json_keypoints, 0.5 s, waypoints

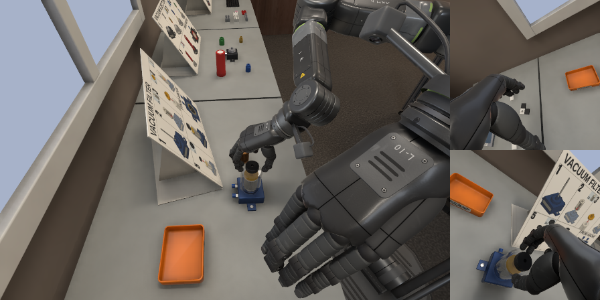R 509 -270 978, 0 0 -100, 82 -57 0, 44, tips 15 17 124, 24 76 125, 6 77 125, -10 40 66, -21 39 58. L 583 -16 1200, 0 0 -100, -100 0 0, 96, tips 15 12 123, 21 -106 124, 4 -106 125, -13 -107 122, -28 -104 102. Camera 716 47 1457, -26 -62 -74, -91 42 -3
{"right": {"points": [509.4, -269.4, 1098.2, 482.8, -251.3, 978.2, 535.7, -287.7, 978.1], "thumb": [15.2, 17.1, 124.5], "index": [23.7, 76.2, 125.2], "middle": [6.3, 76.6, 125.0], "ring": [-9.6, 40.1, 65.5], "little": [-21.2, 38.7, 58.3]}, "left": {"points": [582.7, -15.9, 1320.0, 524.8, -15.7, 1199.9, 640.8, -15.8, 1200.0], "thumb": [15.0, 12.0, 123.1], "index": [21.1, -105.6, 124.2], "middle": [4.0, -106.2, 125.3], "ring": [-12.6, -106.9, 121.5], "little": [-28.1, -104.4, 102.2]}}

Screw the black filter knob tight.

{"right": {"points": [509.1, -269.6, 1098.4, 477.6, -279.0, 978.6, 539.5, -260.1, 978.3], "thumb": [14.7, 16.9, 123.6], "index": [23.7, 76.0, 125.0], "middle": [6.3, 76.7, 124.9], "ring": [-9.7, 40.6, 65.2], "little": [-21.3, 38.4, 59.3]}, "left": {"points": [583.9, -14.9, 1320.2, 525.6, -14.7, 1200.4, 641.6, -14.7, 1200.1]}}
